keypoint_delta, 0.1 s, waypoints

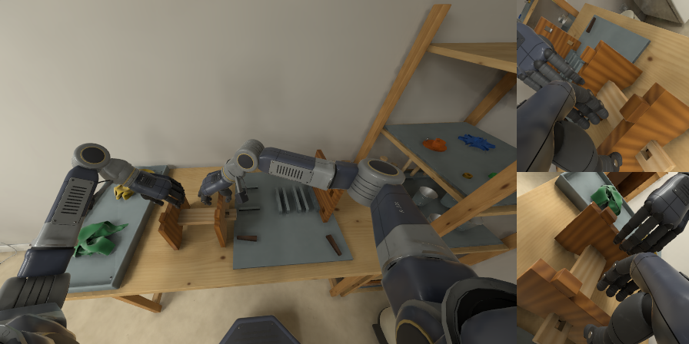R -138 483 358, -3 99 17, -99 -1 -10, 46, tips 15 17 125, 21 77 125, 4 77 125, -12 77 122, -27 80 109. L -300 482 344, 4 98 19, -99 2 13, 46, tips 15 -16 124, 21 -78 126, 4 -78 125, -12 -78 121, -28 -80 109. Base. Camera 1496, 0 70 72, 100 0 0

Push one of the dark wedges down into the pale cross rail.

R499465500506501500497502499t500500500i501499500m500499500r500500500l500500500 L501465499502500502493502503t500501500i500500500m500500500r499500500l500500500 B501500500
